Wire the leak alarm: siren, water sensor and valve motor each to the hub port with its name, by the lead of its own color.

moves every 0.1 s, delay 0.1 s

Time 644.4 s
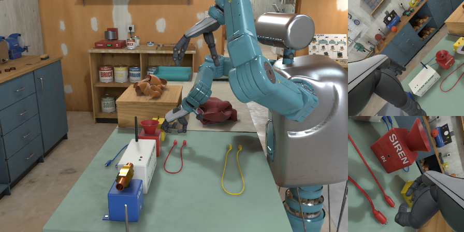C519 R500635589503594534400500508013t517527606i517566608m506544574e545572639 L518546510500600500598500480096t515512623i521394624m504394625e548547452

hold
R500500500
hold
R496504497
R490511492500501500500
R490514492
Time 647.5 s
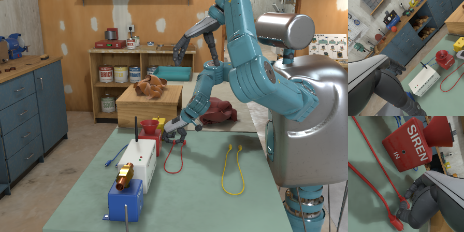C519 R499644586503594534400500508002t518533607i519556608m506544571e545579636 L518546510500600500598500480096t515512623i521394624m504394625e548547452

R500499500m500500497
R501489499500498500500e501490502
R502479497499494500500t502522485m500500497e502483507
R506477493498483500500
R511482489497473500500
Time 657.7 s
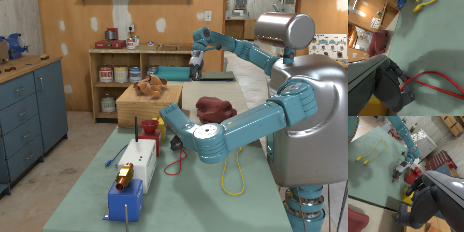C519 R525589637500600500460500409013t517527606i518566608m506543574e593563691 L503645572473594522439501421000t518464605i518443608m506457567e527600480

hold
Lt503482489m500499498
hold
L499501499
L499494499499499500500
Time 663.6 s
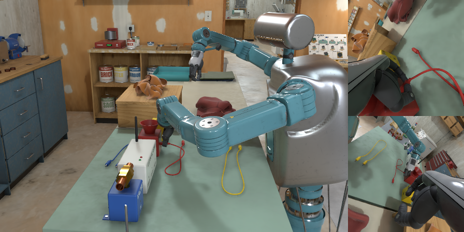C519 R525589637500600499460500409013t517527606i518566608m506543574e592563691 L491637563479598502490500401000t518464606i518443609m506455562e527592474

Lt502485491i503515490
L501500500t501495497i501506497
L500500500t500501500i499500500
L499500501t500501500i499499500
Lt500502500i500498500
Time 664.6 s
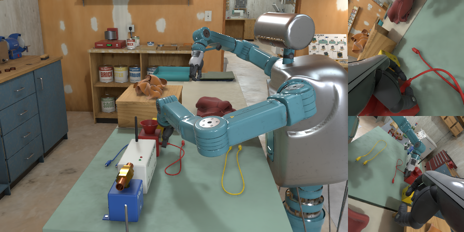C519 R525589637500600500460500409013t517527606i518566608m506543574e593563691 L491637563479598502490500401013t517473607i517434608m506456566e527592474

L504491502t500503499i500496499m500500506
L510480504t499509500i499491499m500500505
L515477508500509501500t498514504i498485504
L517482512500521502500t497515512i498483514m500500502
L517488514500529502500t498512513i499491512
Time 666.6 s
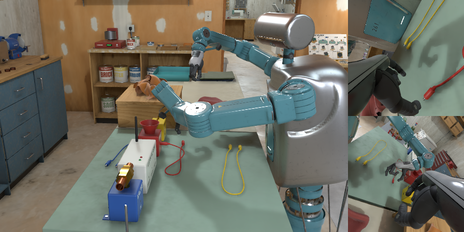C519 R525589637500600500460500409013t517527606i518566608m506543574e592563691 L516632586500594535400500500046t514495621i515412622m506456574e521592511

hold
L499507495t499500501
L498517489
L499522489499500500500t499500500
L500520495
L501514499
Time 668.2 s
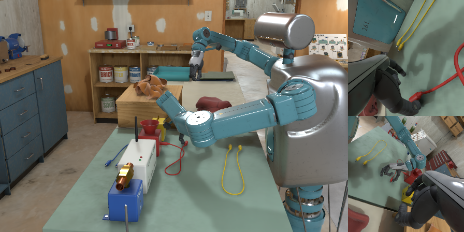C519 R525589637500600500460500409013t517527606i518566608m506543574e593563691 L520641583500594534400500500045t514494622i515412622m506456574e522598506

L492495501501498500500t502492489i501509486
L490495501501497500500t502488485i501511486
L490498500500497500500t501489488i501510491
L490501500t501490494i501510497
L491503501500498500500t501491499i501505500e499496502
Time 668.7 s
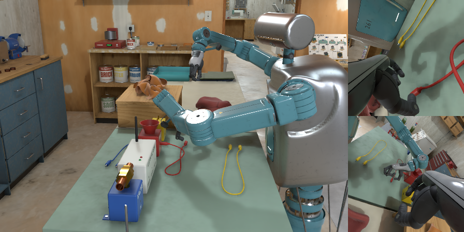C519 R525589637500600500460500409013t517527606i518566608m506543574e593563691 L516639583499594534400500496028t516483608i516424608m506456574e522597507

L495508501t501497500i501505500
L498513500i500504500
L500513499t500501500
L500509499t500498500i500502500
Lt500496500
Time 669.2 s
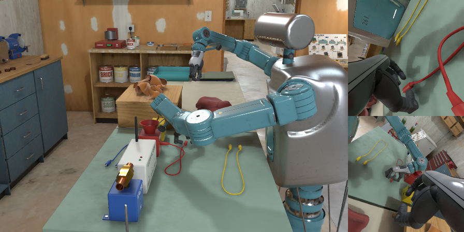C519 R525589637500600500460500409013t517527606i518566608m506543574e592563691 L513644583498594534400500495018t517477607i517433608m506456574e522598508

L500501500t500498499i500502499
Lt500494498i501507498m500500498
Lt501490496i502511495m500500497
Li502509496m500500497
Lt500502501i499494502m500500502
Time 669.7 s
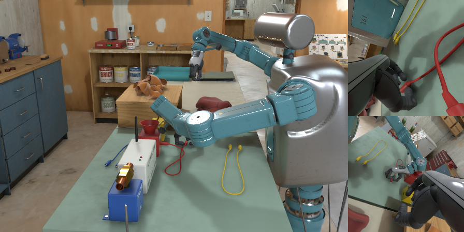C519 R525589637500600500460500409013t517527606i518566608m506543574e592563691 L513645583498594534400500494008t517470605i518439605m506456572e523599508

L500500499t500506503i498491504m500500502
Li498491504
L500500499i499497501m500500501
Lt500501500
hold
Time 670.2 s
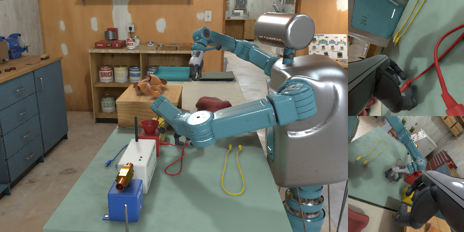C519 R525589637500600500460500409013t517527606i518566608m506543574e592563691 L513645583498594534400500494013t518473606i517433608m506456574e523599507

Lt500497500i500502500
Lt500495500i501505500
hold
Li501505500
Lt500498500i500505500
Li500505500
Lt500498500i500505500
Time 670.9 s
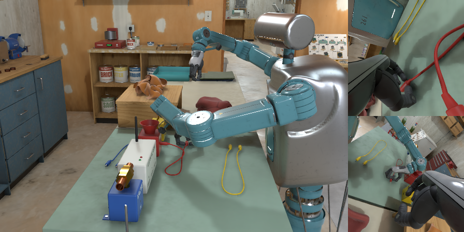C519 R525589637500600500460500409013t517527606i518566608m506543574e592563691 L513645583498594534400500494005t518468606i518439608m506456574e523599507

Lt500497500i501505500
Lt501494497i501506497m500500499
Lt502487492i503512492m500500497
Lt502482488i504517487
Lt501486492i503514491m500500497
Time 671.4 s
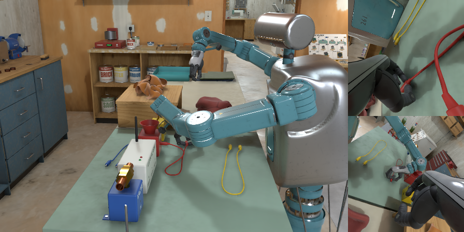C519 R525589637500600500460500409013t517527606i518566608m506543574e592563691 L513645583498594534400500494001t518466606i518443608m506456573e523599507

Lt500489495i502512493m500500497
Lt500493497i502509495m500500497
Lt500492497i500510495m500500497
Lt502490495i497511493m500500497
Lt503488494i500514492m500500497
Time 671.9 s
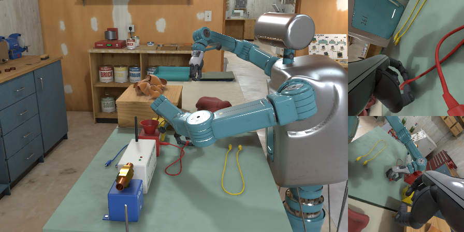C519 R525589637500600500460500409013t517527606i518566608m506543574e592563691 L513645582498594534400500495000t517465605i521443608m507456568e523599507

Lt502486493i502515491m500500497
Lt501490495i502512493m500500497
L500500500i502511493
L499491497499498500500t502488494i501513492m500499498
L498479494499496500500t503486493i496513491
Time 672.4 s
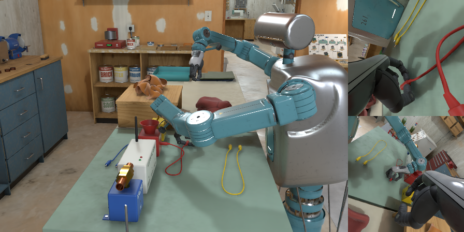C519 R525589637500600500460500409013t517527606i518566608m506543574e593563691 L514644583498594534400500494000t517465605i526445607m507456564e523599507

L496467483499489500500t504489495i497512492
L494464469498482500500t503493497i501509494m500499499
L492467457498478500500t502492496e503485445
L492472452498477499500t502489495i503511493e508485442
L492475451498476498500t501487493i503513491m500500501e512487444
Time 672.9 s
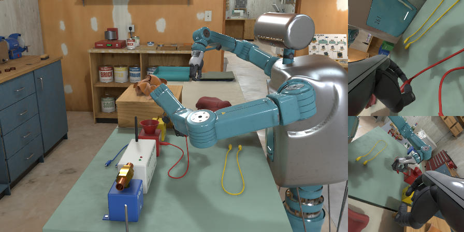C519 R525589637500600499460500409013t517527606i518566608m506543574e593563691 L511630570490595530404499471001t519465606i518444608m507454562e522593491

L491477451498476498500t502485492i502515489e516489448
L490481450498477498500t503484491i498516488e520489451
L490485449498477498500t503482490i502518487e524489454
L489494447498477498500
L488502446498477497500t502482490
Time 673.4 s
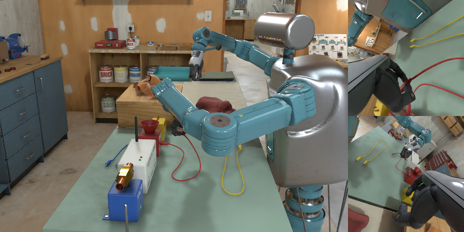C519 R525589637500600499460500409013t517527606i518566608m506543574e593563691 L506618543481596520426500433001t519465606i519444607m507454563e532586463

L489512447498477497500
L490517448498477498500
L490521449498477498500
L489522451499477497500t502483491i504517488
L487523452499476497500t501487494i503514491m500500499
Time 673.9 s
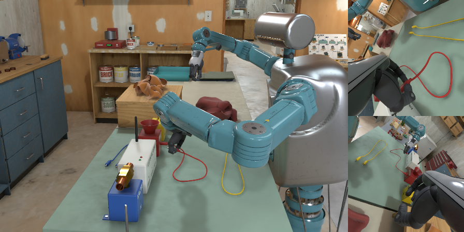C519 R525589637500600499460500409013t517527606i518566608m506543574e593563691 L500624515479597508461500408001t519465606i519444607m507454563e550585443

L486523454499477498500t501491496i502510493m500500498
L484520466499482499500t501493498i502509495m500500499
L483516481500488499500t501493497
L487510493500494499500
hold
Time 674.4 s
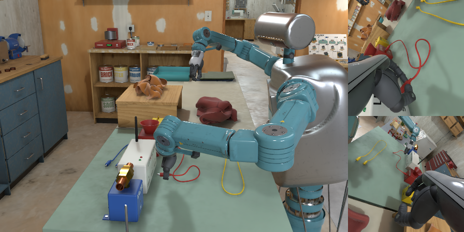C519 R525589637500600499460500409013t517527606i518566608m506543574e593563691 L493635495482598501496500400001t519465606i519444608m507454562e559584437

Li501509494m500500501
hold
L500500500
hold
L500500500500501500500
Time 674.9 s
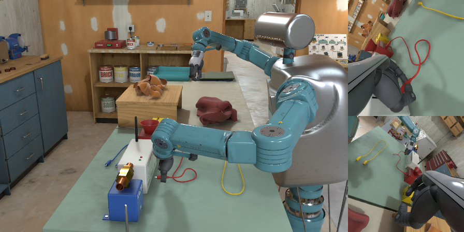C519 R525589637500600500460500409013t517527606i518566608m506543574e593563691 L491636494482598500498500400001t520465606i519444608m507454562e558585438

L497500501500505500500e493500504
L494500502500509499500e489502507
L493500501500511499500e486503509
L495501501499509499500
L497500501499505500500
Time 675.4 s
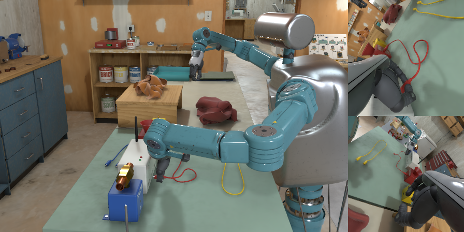C519 R525589637500600500460500409013t517527606i518566608m506543574e593563691 L489637495483599503485500401001t520465606i519444608m507454562e554586440

L499500500500502500500
hold
Lt499492497
hold
L500499500500498499500
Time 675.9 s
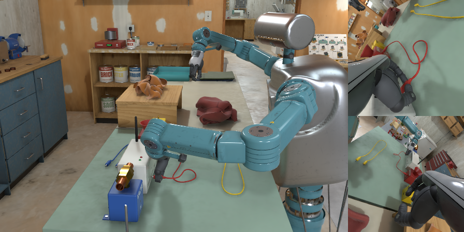C519 R525589637500600500460500409013t517527606i518566608m506543574e593563691 L489637495484599503482500402002t519466606i519444608m507454562e553586441

L499499500500497499500
L497500500
L495501500
L494500501
L495500501
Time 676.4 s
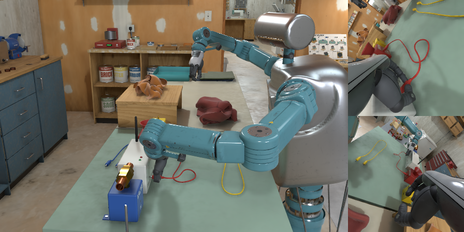C519 R525589637500600500460500409013t517527606i518566608m506543574e593563691 L487637495485599503485500401002t519466606i519444608m507454562e552586442

L495500500
L496500500t500490496i503511493
L496500500t500488494i503513491
L497500500t500486493i503514490
Lt500484492i503516489
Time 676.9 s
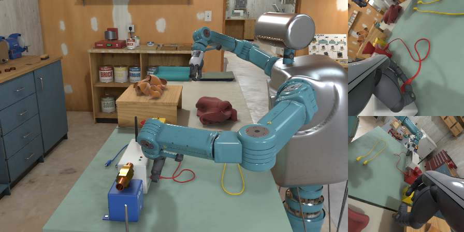C519 R525589637500600500460500409013t517527606i518566608m506543574e593563691 L486637495485599503484500401001t519465606i519444608m507454563e551587443

Lt501483490i504518487
Lt501482490i504518486
L495500500
L492500500500501500500
L490499500
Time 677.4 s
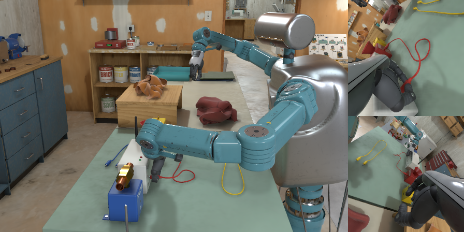C519 R525589637500600500460500409013t517527606i518566608m506543574e593563691 L486637495485599502484500401001t520465606i519443607m507454563e550587443

L489499500
L491499500
L491499500
Lt500482489i504518488
hold
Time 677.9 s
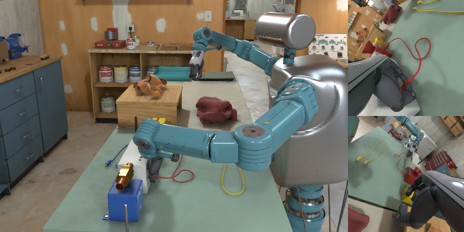C519 R526589637500600500460500409013t517527606i518566608m506543574e593563691 L484637495485599503483500402000t521464606i519443607m507454563e548588445

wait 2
L496499500
L500499500
L503499500
L505499500
hold
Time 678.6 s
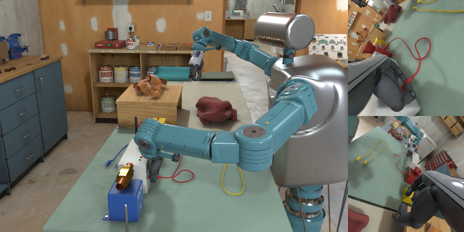C519 R525589637500600500460500409013t517527606i518566608m506543574e593563691 L484637495484599503483500401000t521464606i519443608m507454563e549587444

hold
L503500501
hold
Lt500486492i503514491
L501500501t500495497i501505497
L500499501t500501500i500499500
L499499501t500501500
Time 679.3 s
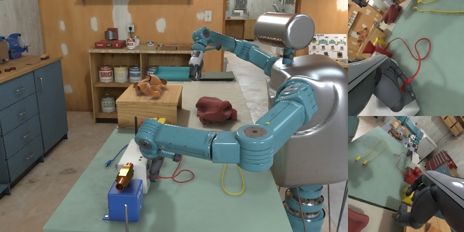C519 R525589637500600500460500409013t517527606i518566608m506543574e593563691 L485637495485599503484500401001t520464606i518443608m507454563e550587444

Lt500502500i500498500
L500500500t500502500i500498500
Lt499506501i499493499m500501502
Lt498508500i499492499m500502506
Lt498506501m500502507
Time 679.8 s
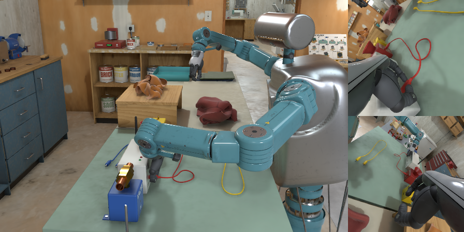C519 R525589637500600500460500409013t517527606i518566608m506543574e593563691 L484636495485599503483500401007t520468607i518439608m507455563e549587444

Lt498501499m500501507
L504492502m500500506
L510481506
L520479515500506501500i500501500
L529484526500515502500m500500501
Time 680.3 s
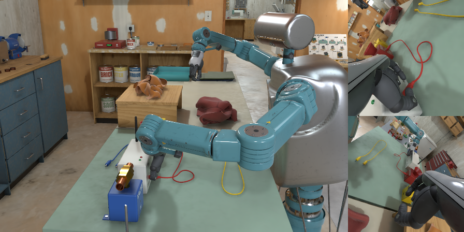C519 R525589637500600500460500409013t517527606i518566608m506543574e593563691 L486633496485599503484500401013t517473606i517433607m507457573e550586443

L534491535501521502500
L535497539501523502500e493499505
L535500540501523502500
L535500540502523502500
L535501540502523501500
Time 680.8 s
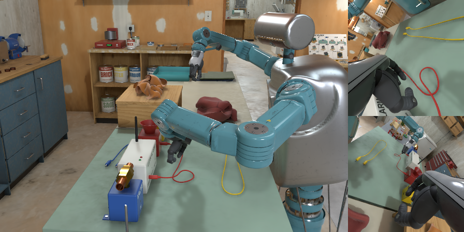C519 R525589637500600500460500409013t517527606i518566608m506543574e592563691 L503628514482598509450499413012t517473606i517434607m507457574e549585444

L533501539502523502500
L534502539502523502500
L536502539503523501500
L536502539503523501500e479508526
L535501539503522501500e478507531
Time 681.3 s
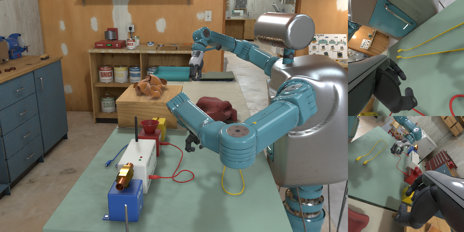C519 R525589637500600500460500409013t517527606i518566608m506543574e592563691 L522629536485597520419499442012t517473606i517434607m507457574e540590453

L534501538503522501500e478508535
L534502537503523500500e479509539
L534503537503523500500
L533502539503523500500
L534503540503523500500
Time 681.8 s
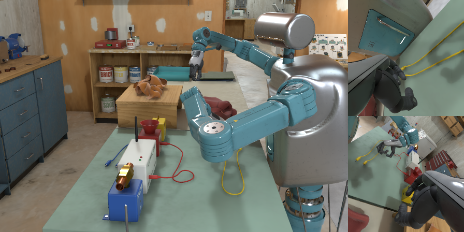C519 R525589637500600500460500409013t517527606i518566608m506543574e593563691 L541630557494595529402500480012t517473606i517434607m507457574e528594473

L534505540503522500500
L528510532502517500500
L517514521501510500500e498507528
L507512510501505500500
L502505503
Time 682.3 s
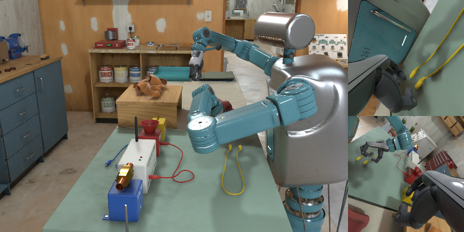C519 R525589638500600500460500409013t517527606i518566608m506543574e593563691 L556634575504594533401500514012t517473606i517434607m507457574e523600497

hold
hold
L494508496500499500500
L489515493
L492517494500499499500
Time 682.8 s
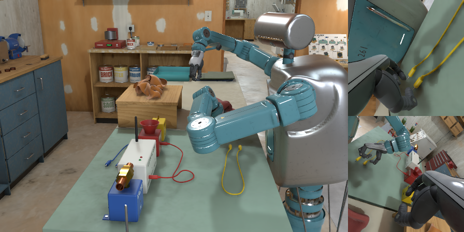C519 R525589637500600499460500409013t517527606i518566608m506543574e593563691 L556637575504594533401499515012t517473606i517434607m507457574e523601497

L498514497
L503511499
L506509499
L507510498
L504510498500500501500i500499502
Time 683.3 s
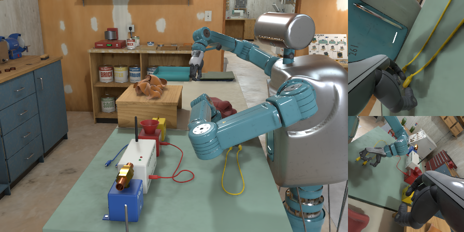C519 R525589637500600500460500409013t517527606i518566608m506543574e593563691 L555643573505594534401501514012t517473606i518434606m507457574e525604495

L503504500
hold
hold
hold
Lt500495500i500504501
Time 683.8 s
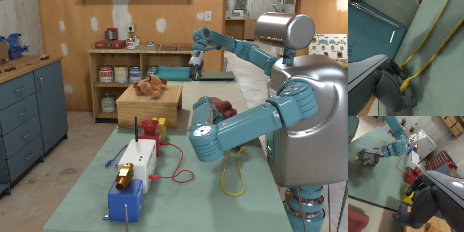C519 R525589637500600500460500409013t517527606i518566608m506543574e593563691 L556645573505594534401500514012t517473606i518434607m507457574e526605494

hold
Li500504501
Li500504500
Lt500498500i500505500
hold
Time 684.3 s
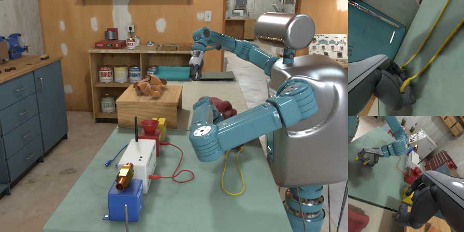C519 R525589637500600500460500409013t517527606i518566608m506543574e593563691 L557645573505594534401500514005t517467606i518439607m507457574e526605494

Lt500498501i500504501
Lt500499499i500502499
Lt502491495i502509495m500500498
L499501500t502484490i503515490m500500497
Lt502484491m500500497
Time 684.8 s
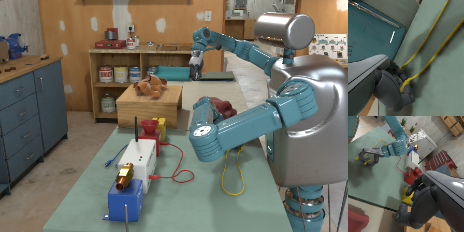C519 R525589637500600500460500409013t517527606i518566608m506543574e593563691 L557645573505594534401500514001t518465605i519442607m507457573e526605494

Li503515490m500500497
Lt502484491i502516490m500500497
Lt502482490i503518489m500500497
Lt502484492i503517491m500500497
L499495501500499500500t502483490i503518489m500500497
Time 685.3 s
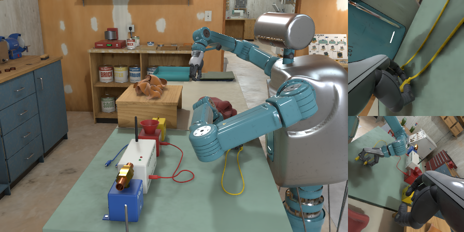C519 R525589637500600500460500409013t517527606i518566608m506543574e593563691 L556645573505594534401500514000t518464605i519443607m507456568e526605494

L497484502500498500500t502482490m500500497
L490477506499491500500t502484491i503516489m500500497
L480478512498480500500t501488494i502513492m500500497e495484498
L472484517497473500500t501492496i501509494e496486497
L469491520497471500500t501493497i501508495m500499498e497490499
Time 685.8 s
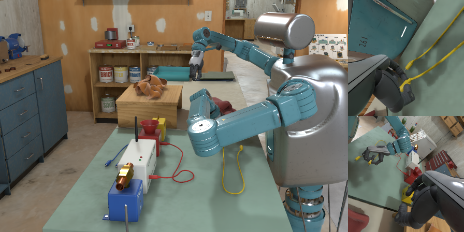C519 R525589637500600500460500409013t517527606i518566608m506543574e593563691 L550636576498595532400500494000t517464605i520443608m507456563e524601494

L468496521498471499500e498494501
L468499520498471499500t502491496i502509494
L467499519498470499500t502489495i502511493m500499500
L467499519498470499500t502487494i502513492
L466499519498471499500t502486492i501515490
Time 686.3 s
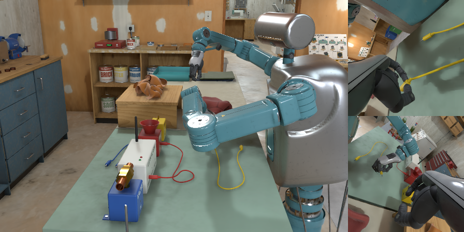C519 R525589637500600500460500409013t517527606i518566608m506543574e593563691 L532635587485596522418500443000t518464605i522443608m507455562e523597495

L466500519498471498500t503484491i500516488
L467500520498471498500t503482490i503518487
L467500520498471498500e497491513
L466501519499471498500
L464502517500470498500t503483490
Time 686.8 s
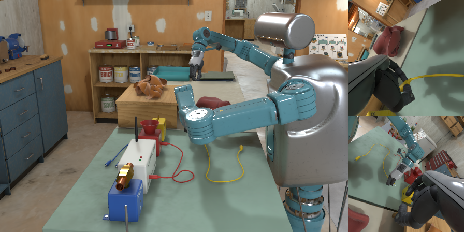C519 R525589637500600500460500409013t517527606i518566608m506543574e593563691 L514635596481598508458500409000t517464605i519443608m507455562e521594501

L468504514500475498500
L474506509500483499500
L483506504500491500500
L493504501
L499501500500499501500t503486493i503515490
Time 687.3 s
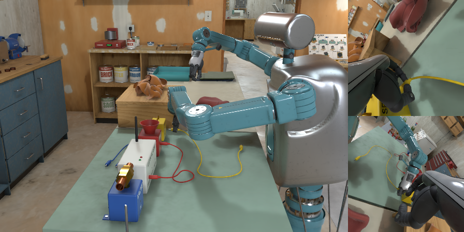C519 R525589637500600500460500409013t517527606i518566608m506543574e593563691 L501637601483598502490500400000t518464605i519443608m507455562e521593507

Lt502490495i502512492m500500499
L500500500t501494497i501509494
hold
Lm500500501
hold
